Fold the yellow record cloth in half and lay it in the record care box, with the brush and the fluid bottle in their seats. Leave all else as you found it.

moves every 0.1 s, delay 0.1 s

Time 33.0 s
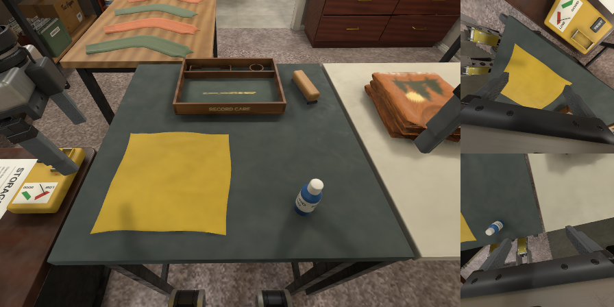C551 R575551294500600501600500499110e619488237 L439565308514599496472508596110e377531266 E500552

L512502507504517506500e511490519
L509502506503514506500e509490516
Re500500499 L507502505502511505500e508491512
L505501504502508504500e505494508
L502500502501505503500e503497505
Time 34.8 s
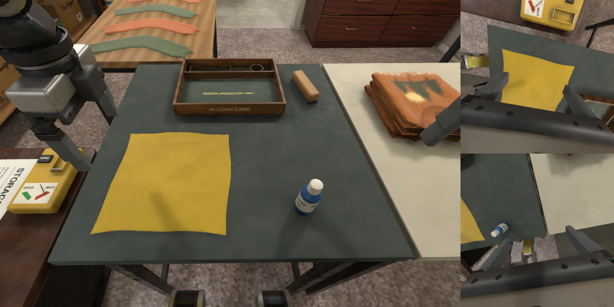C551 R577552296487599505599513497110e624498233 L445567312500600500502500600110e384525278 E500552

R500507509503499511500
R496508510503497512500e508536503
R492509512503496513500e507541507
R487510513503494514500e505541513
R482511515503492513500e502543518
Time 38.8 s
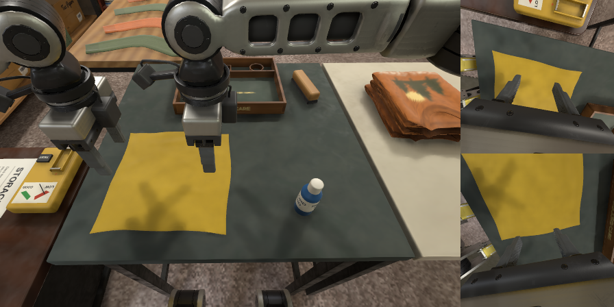C551 R491579312500600500501500600065e563521307 L445581312500600500502500600065e383530277 E500552

R500524502500500500492e499509500 L501519502500500499492
R500521501 L502517501
R500516500 L501515501e500505500
R499508500 L501508501
hold
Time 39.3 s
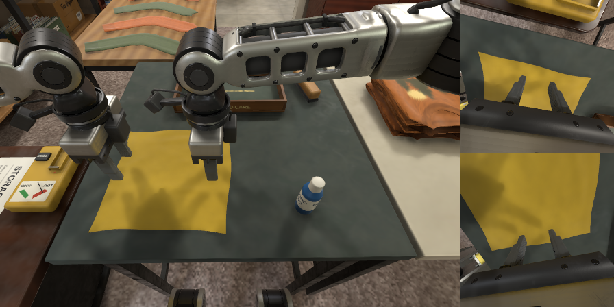C551 R491590313500600500501500600046e562525307 L446590313501600500502500600046e384533277 E500552

hold
hold
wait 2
R501501499 L500501500
R501503498 L500503500
R500505498 L500505500
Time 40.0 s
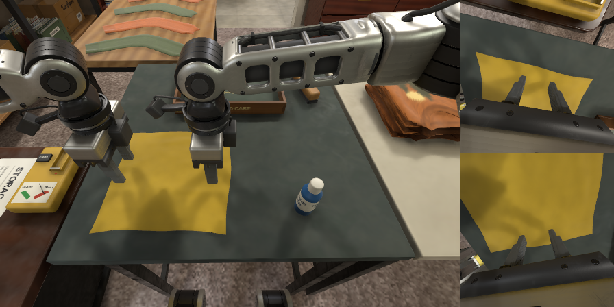C551 R491592313500600500501500600046e562526307 L446592313501600500502500600046e384534277 E500552

R499505499 L500505500
R500504500 L500504500
R500504500 L500503500
R500504500 L500503500
R500503500 L500503500
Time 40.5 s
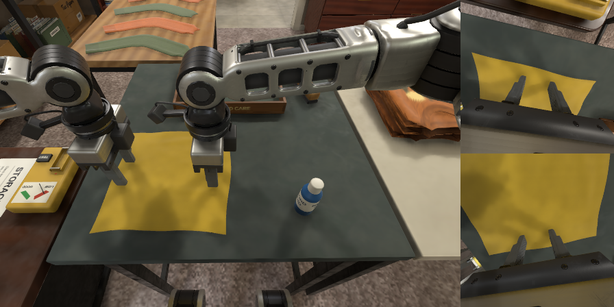C551 R491594312500600500501500600046e562528307 L446594313501600500502500600046e384535277 E500552

R500503500 L500503500
R500503500 L500503500
R500503500 L500503500
R500503500 L500503500
R500503500 L500503500
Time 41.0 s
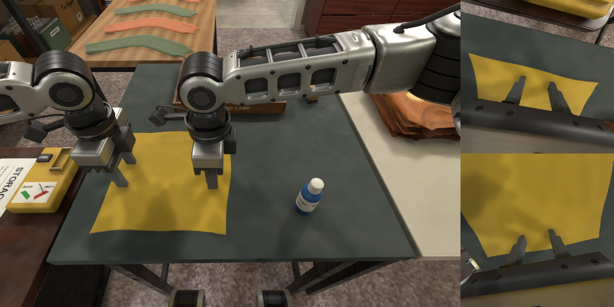C551 R491596312500600500501500600046e562529307 L446596313501600500502500600046e384535277 E500552

R500504500 L500504500
hold
hold
R500503500 L500503500
hold
hold
R500503500500500500495 L500503500500500500495
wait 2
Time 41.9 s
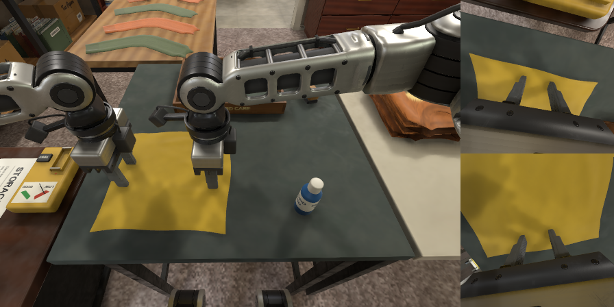C551 R491596312500600500501500600042e562529307 L446596313500600500502500600042e384535277 E500552

hold
R500503500500500500495 L500503500500500500495
hold
hold
hold
R500503500500500500496 L500503500500500500496
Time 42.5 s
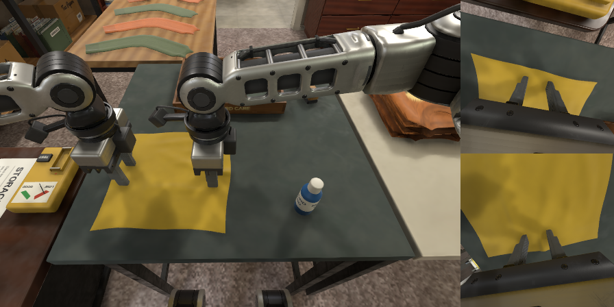C551 R491596312500600500501500600037e562529307 L446596313500600500502500600037e384535277 E500552

hold
hold
hold
R500504501500500500496 L500503500500499500495
hold
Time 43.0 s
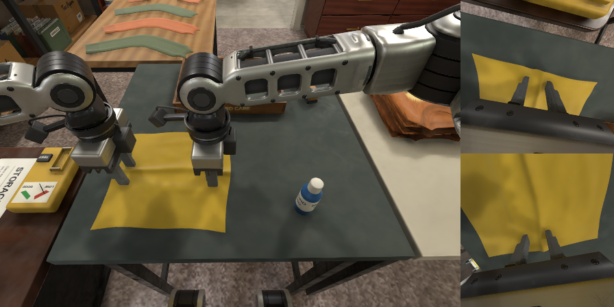C551 R491596312500600500501500600031e562529307 L446596313500600500502500600030e384535277 E500552

R501503501 L500503501500500500500
hold
R500503501500500500495 L500503500500500500496
hold
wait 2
R501503500500500499496 L500503500500500500496
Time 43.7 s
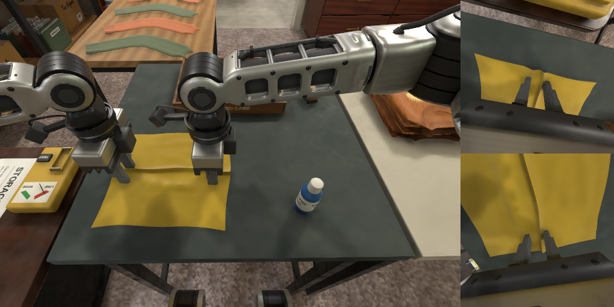C551 R491596312499600500501500600026e562529307 L446596313500600500502500600026e384535277 E500552

hold
hold
hold
R501504500500500500495 L499503501500500500495
hold
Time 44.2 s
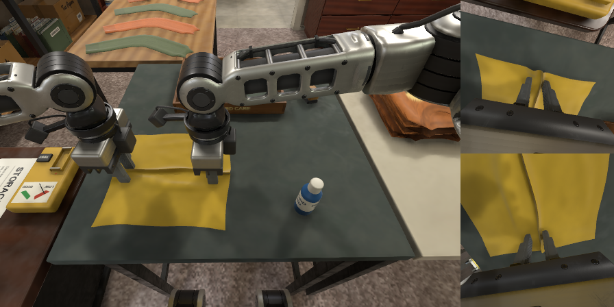C551 R491596312500600500501500600023e562529307 L446596313500600500502500600023e384535277 E500552

hold
R501503501
R501503501499500499496 L500504500500500500496
hold
R500504500500500500500 L499503500
hold
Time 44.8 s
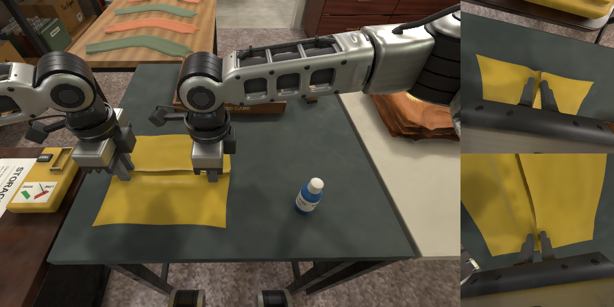C551 R491596312500600499500501600015e562529307 L446596313500600500502500600015e384535277 E500552

R500503500500500500496 L500503501500499500495
hold
L500503500500500500500
hold
R501504500500500500497 L499503500500500500497
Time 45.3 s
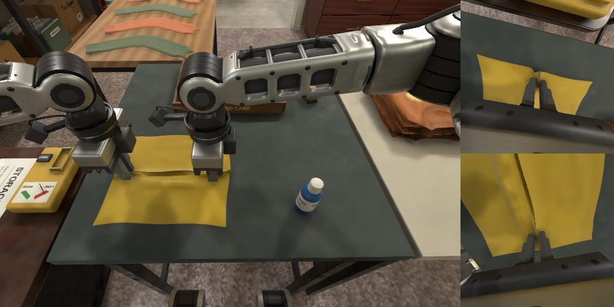C551 R491596312500600500501500600011e562529307 L446596313500600500502500600010e384535277 E500552

L499503500500500500506
R501503500 L499504500500500500504
hold
R501504500500500499497 L499503500499500500497
hold
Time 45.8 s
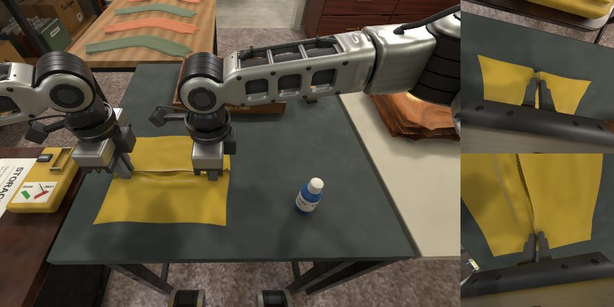C551 R491596312499600500501500600003e562529307 L446596313500600501502499600006e384535277 E500552

R501503501499500500504 L500503500500500500504
hold
R501504500500500499495 L499504500500500500495
hold
L500503500
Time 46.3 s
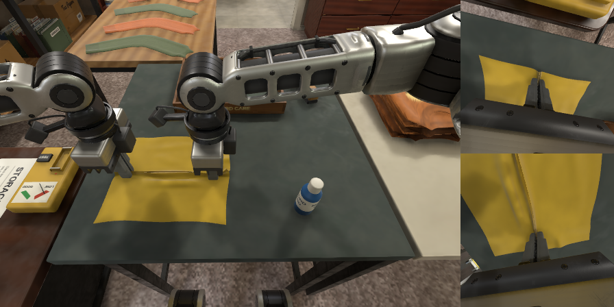C551 R491596312500600500500500600003e562529307 L446596313501600501502499600003e384536277 E500552

R501503501
hold
R501503500500500500500
hold
hold
R501504501
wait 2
R501499501 L500499500
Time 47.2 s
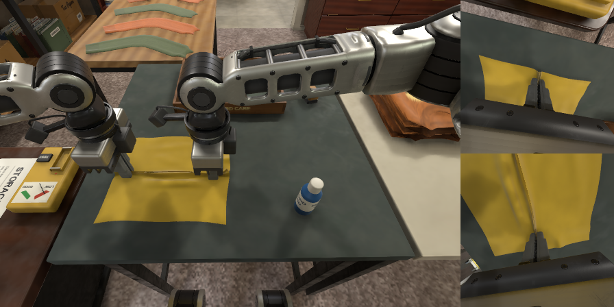C551 R491596312500600500500500600003e562529307 L446596313500600501502499600003e384536277 E500552

R501494501 L500493500
R501488500 L500488500
R501485499 L499486499
R500485500 L499485500
R500486500 L500484500
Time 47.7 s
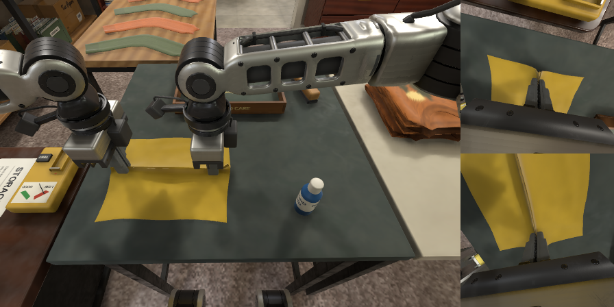C551 R491590312500600500500500600003e563527307 L446590313501600501502499600003e383534277 E500552

R500484500 L500483501
R499483500 L500483501
R499484500 L500483501
R499483500 L500483500
R500482500 L500482500
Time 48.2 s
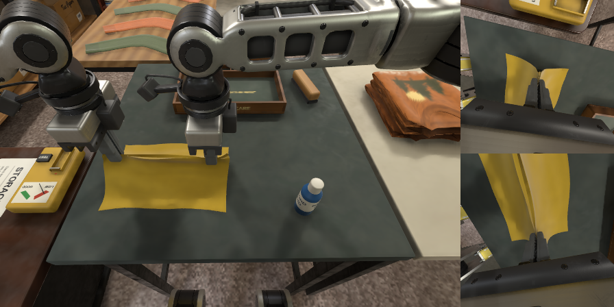C551 R491581312500600500500500600003e563523307 L446581313501600501502499600003e383531277 E500552

R501481500e501488499 L500481500
R501481501e500488499 L500481499
R500481502e499490499 L500482499
R500482503e499491499 L501483501
R501483504e501489498 L502484504
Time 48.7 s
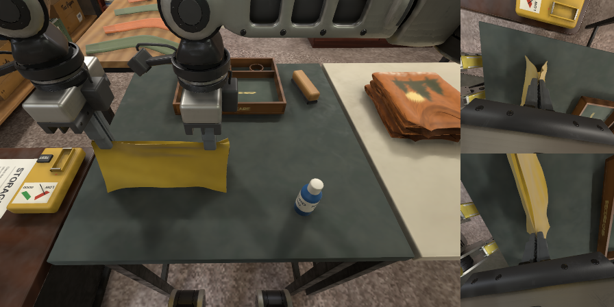C551 R491571313500600500500500600003e563517306 L446571313501600501502499600003e384527278 E500552

R502484505e502490498 L503485506
R503485506e501495499 L503485508
R503485508e502495499 L503486509
R503486509e501495499 L504487509
R503488508e500495499 L504488508
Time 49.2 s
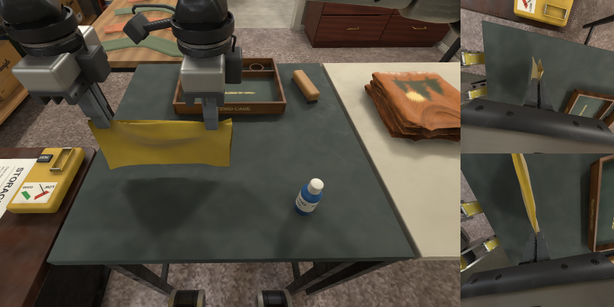C551 R493562316500600500500500600003e563513306 L447562317501600500502500600003e386524281 E500552

R504490507e501495499 L504489507
R504491507e502496499 L504490507
R503492507e501496499 L503491506
R501495504 L501495503
hold
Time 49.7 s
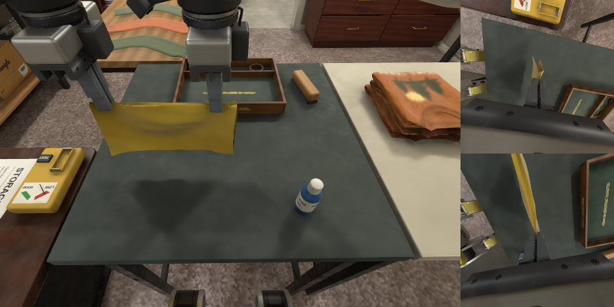C551 R494557320500600500500500600003e564510305 L449557321500600500502500600003e390521284 E500552

L500500500
hold
hold
hold
hold
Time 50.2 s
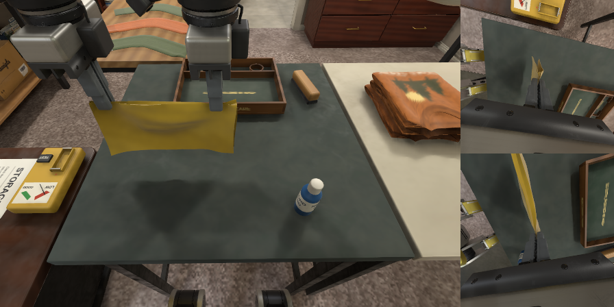C551 R494557320500600500500500600003e564510305 L449557321501600501502499600003e390521285 E500552

hold
hold
hold
hold
hold
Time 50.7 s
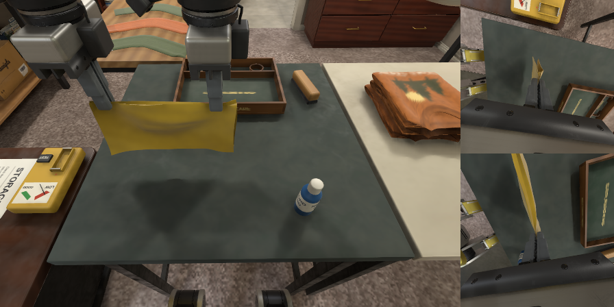C551 R494557320500600500500500600003e564510305 L449557321501600500502499600003e390521285 E500552

hold
hold
hold
hold
hold
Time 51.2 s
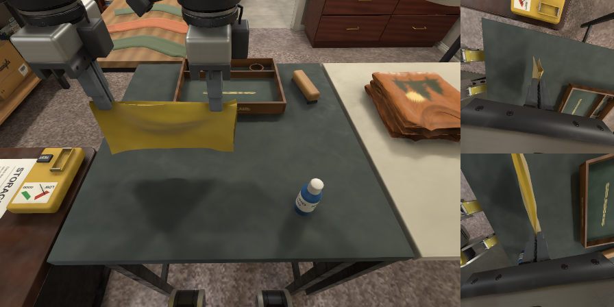C551 R494557320500600500500500600003e564510305 L449557321501600500502500600003e390521285 E500552

hold
hold
hold
hold
R504499506501500500500 L505499507
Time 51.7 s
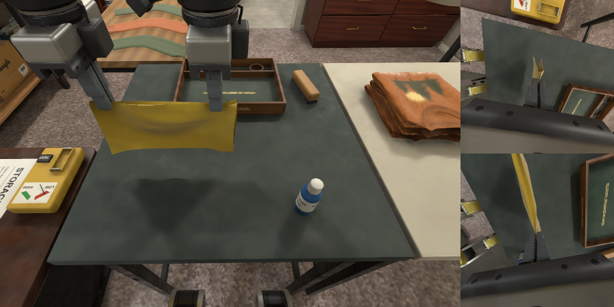C551 R494557320500600500500500600003e564510305 L449557321501600500502500600003e390521285 E500552

R508498513502500500500 L509499513501500500500
R511498516502500500500 L511499516502499501500
R511498517502500500500 L510499517503499500500
R512499518503500500500 L511498517504500500500
R512499519503500500500 L512499518504500500500
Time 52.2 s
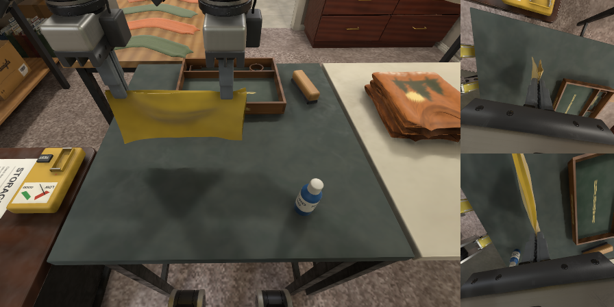C551 R499556328500600503500497600003e567510305 L454556328500600503501497600003e395521289 E500552

R513499520504500500500 L512498520503500500500
R514498522504500500500 L512499521503499500500e513494509
R513498523504500500500 L511499521504499500500
R513498523505500500500 L510499522505500500500
R512499524505500500500e506497498 L510498524505500500500
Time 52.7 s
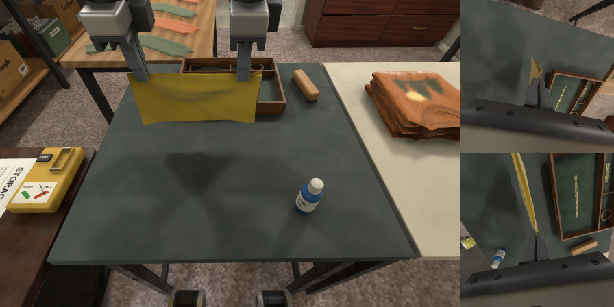C551 R506555339500600510500490600003e571510304 L461555340500599510500490599003e402518295 E500552

R512498524505500500500 L511498525505500500500
R512497524506500500500 L511498524506500500500
R512499525506500500500 L510498524507499500500
R512500526506500500500 L509498525506499501500
R511500527507500500500 L508499526506500501500
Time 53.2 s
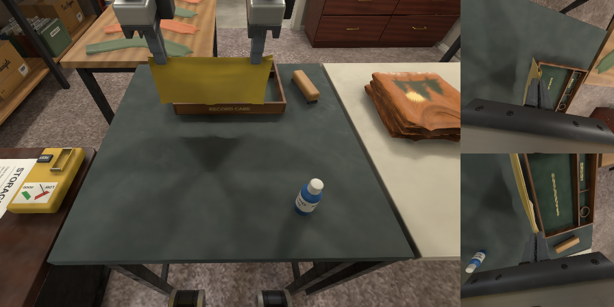C551 R513554353499598520500480598003e573510303 L467554353500598520500480598003e410518300 E500552

R509500528507500499500 L507499527507500500500
R508499529507500499500 L506500528507500500500
R507499528508500500500 L505501528508500500500
R507499527508500500500 L506501528509499500500
R507499525509500500500e500500500 L505500527509499501500
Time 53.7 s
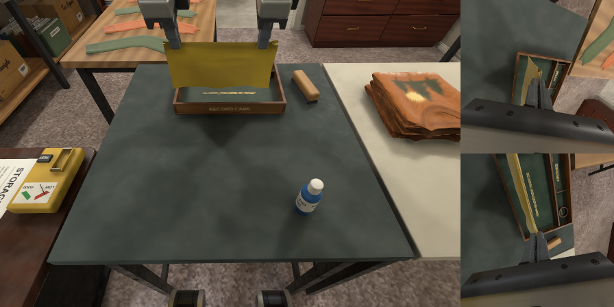C551 R517554368499595533500467595003e572512304 L471554368500595533500467595003e419518303 E500552

R506500524509500500500e500500500 L504501525509500501500
R507501524509500500500e499501501 L505501524509500500500
R506502524509500500500 L505501524508500500500
R506502523508501500500 L505501523508500500500
R505502522507501500500 L504502522508500500500
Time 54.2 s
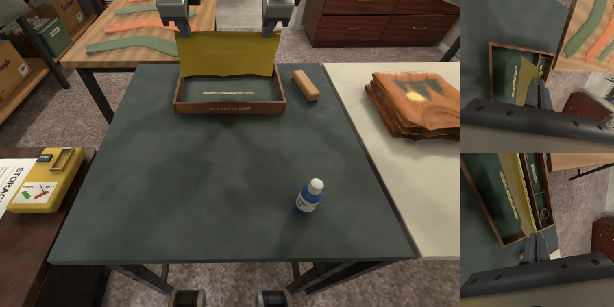C551 R521554382499588547500453588003e571513304 L475554382500588547500453588003e425519305 E500552

R503501521507500500500 L503502520507500500500
R502500520507500500500 L502502519506499500500
R502501519506500500500 L501503518506499500500
R501503519505500500500 L500504518505500500500
R500504517504500500500 L499504517505500500500e508499502
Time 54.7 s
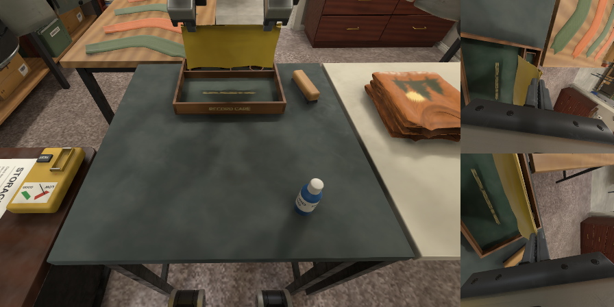C551 R523555393499582557500443582003e568515305 L477556393500582557500443582003e431521307 E500552

R501504516504500500500 L499504516504500500500e508500501
R501504515505500500500 L498504515504500500500
R500504515504501500500 L497505514504500500500
R499504514503501499500 L497504512503500501500
R500503512503500499500 L498503511503499501500
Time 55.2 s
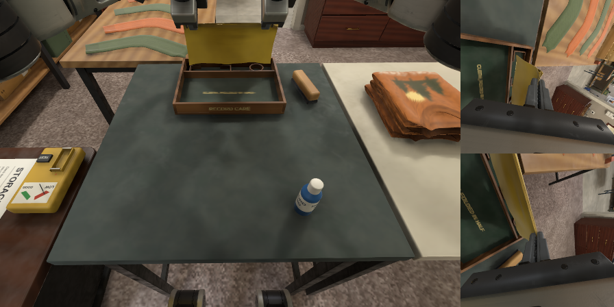C551 R522558402499578562500438578003e562519307 L476558401500578563500437578003e436522307 E500552

R501502506502500500500
hold
R500500500 L498500500
hold
hold
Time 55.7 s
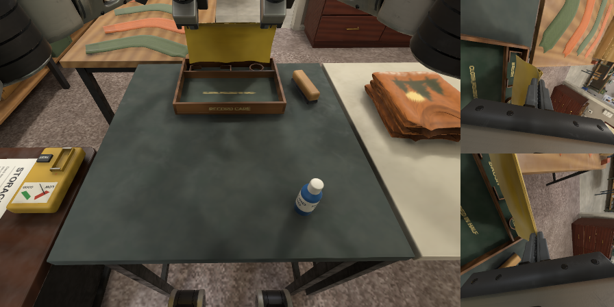C551 R522558404499577564500436577003e560520307 L476559403500577564500436577003e438523308 E500552

hold
hold
hold
hold
hold
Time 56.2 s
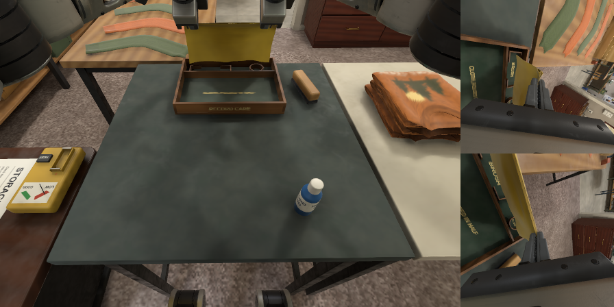C551 R522558404499577564500436577003e560520307 L476559403500577564500436577003e438523308 E500552

hold
hold
hold
hold
hold
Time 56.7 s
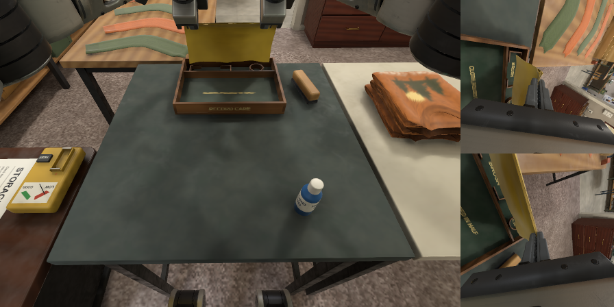C551 R522558404499577564500436577003e560520307 L476559403500577564500436577003e438523308 E500552

hold
hold
hold
hold
hold
hold
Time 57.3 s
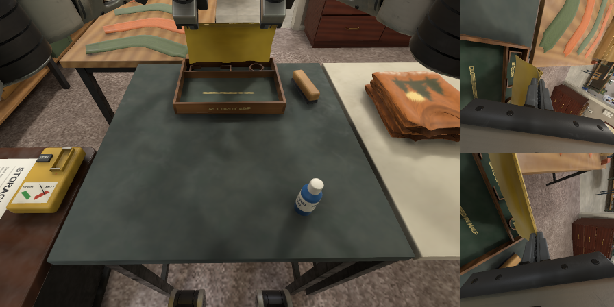C551 R522558404499577564500436577003e560520307 L476559403500577564500436577003e438523308 E500552

R500502500 L499501500
R500504500 L499503500
R500504499 L499505500499500500500
R500504499 L500505500
R500504499499500499500 L501505500
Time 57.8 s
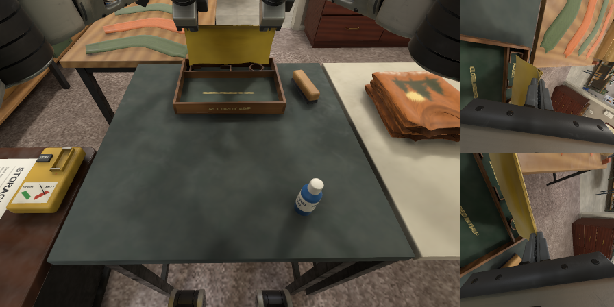C551 R522560404499577564500436577003e560521307 L476560403500577564500436577003e438523308 E500552

R500505499 L501505500
R499505498 L501506499
R499505498 L501506499499501500500
R499505497499500500500 L501506499
R499506497 L502505499
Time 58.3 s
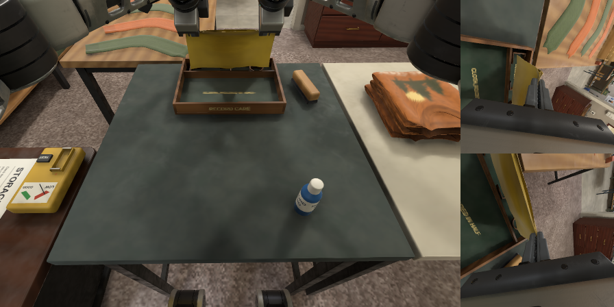C551 R522563403500577563499437577003e560522307 L476563403500578563501437578003e439525308 E500552

R499506496499500500500 L501505497
R499507494499500500500 L500506495499500500500
R500507493498500500500 L500507493498500500500
R501507492 L501507490
R500506490499500500500e510498499 L500506489499500500500
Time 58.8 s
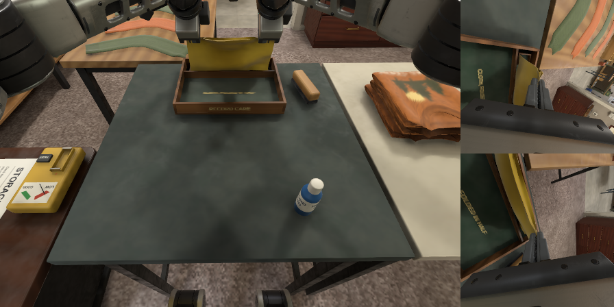C551 R522566400500579561499439579003e562523307 L477567400500579561501439579003e437526308 E500552

R501506489498500500500e509495499 L499506489498500500500
R501506489e509497499 L499507489498500500500
R500507489498500500500e508501499 L499508489498500500500
R500507490498500500500 L500508490498500500500
R499507490498500500500 L500508490498500500500
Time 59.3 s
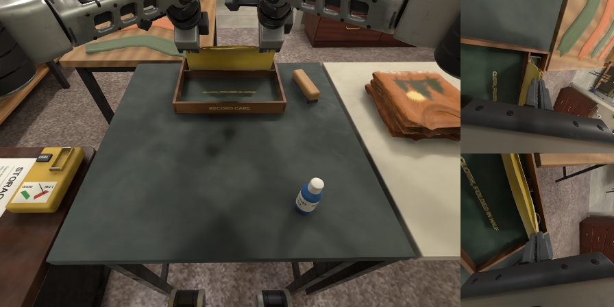C551 R522570394500581558500442581003e567522306 L477570394500581559501441581003e431528307 E500552

R500508490498500500500 L501509490498500500500
R501508490498500500500 L501508490498500500500
R501508490498500500500 L501507490498500500500
R501508490498500500500 L501507490498500500500
R500508490498500500500 L500507490498500500500
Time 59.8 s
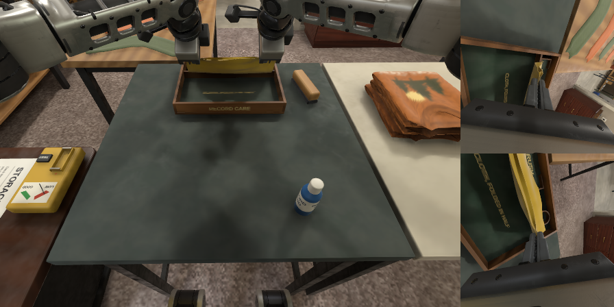C551 R522574388500583555500445583003e571523306 L477575389500583556501444583003e428529306 E500552

R500508490498500500500 L499507490498500500500e493498498
R500508491498500500500 L499507491498500500500e494499498
R500507491498500500500 L500506491497500500500
R500507491497500500500 L500507491
R500507491497500500500 L500508491497500500500
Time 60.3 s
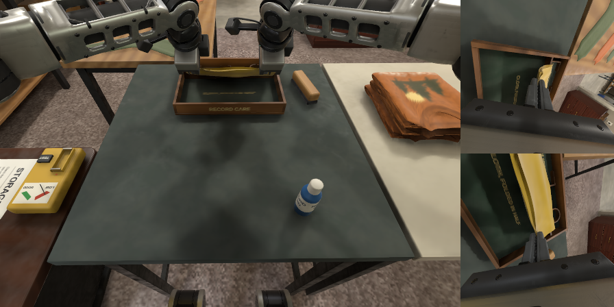C551 R522579383500585552500448585003e574524305 L477579383500585552501448585003e425530305 E500552

R500507491497500500500 L499508492497500500500
R500508491497500500500 L500506492497500500500
R500508491497500500500 L500506491497500500500
R501507491498500500500 L501506491
R500506492498500500500 L501507492498500500500
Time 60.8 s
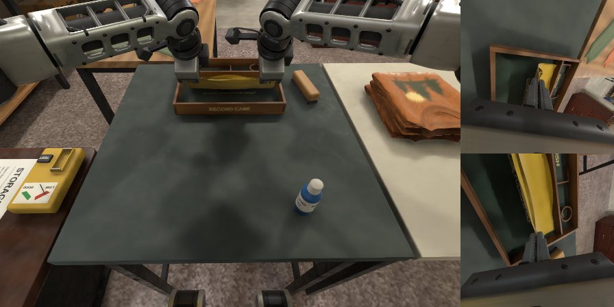C551 R522583378500588547500453588003e575526305 L477583378500588548500452588003e423532305 E500552

R500506493498500500500 L500508493497500500500
R499506494498500500500 L500507494
R500506495498500500500 L500506494498500500500
R500505495498500500500 L500505495
R500505495 L500505496499500500500
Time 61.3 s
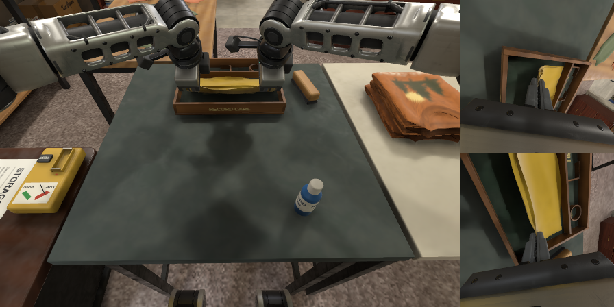C551 R522586375500590544500456590003e576527304 L477586375500590544501456590003e422533304 E500552

R500505496499500500500 L500505496499500500500
R500505496498500500500 L500504496498500500500
R500504496 L500504497
R500503497 L501504497
hold
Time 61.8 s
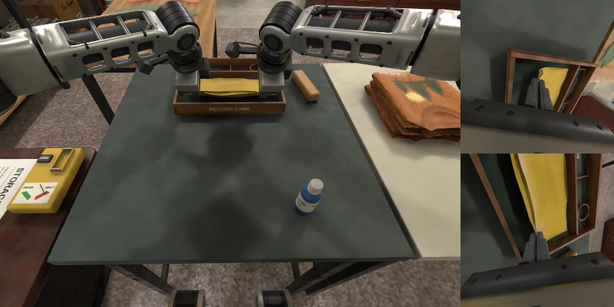C551 R522589372500591542500458591003e577528304 L477589373500591542500458591003e422535304 E500552

R500501500
hold
hold
R499501499 L500501499
R499502498 L500502498
R499503498 L499503497
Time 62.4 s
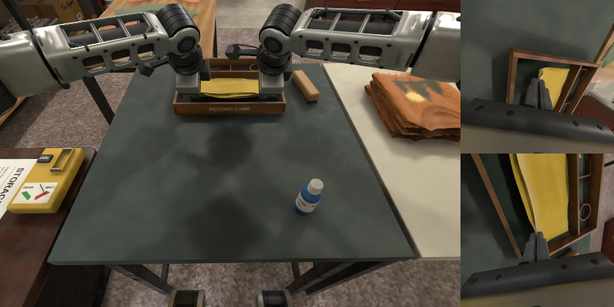C551 R522590372500591542500458591003e577529304 L477590372500591542501458591003e421535304 E500552

R499503499 L499503497
R499503499 L499503497
R499502499500500501515 L499502497499500500514
R500501499500500501506 L500501499499500500506
L500500500
